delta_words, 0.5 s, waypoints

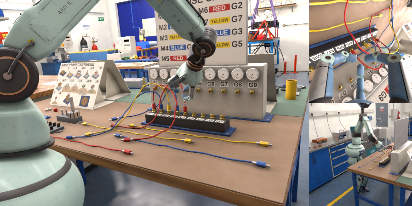R 86 219 951, -28 76 59, -25 -65 72, 21, tips 0 -18 133, 16 10 132, -16 9 132. Base. Camera 1179, -2 25 97, 100 9 0

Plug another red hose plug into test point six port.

R left 50 up 46 near 39 tipnear 19 ccw 8 tipright 4 close 1t500500500i501500500m500500500 B500500500
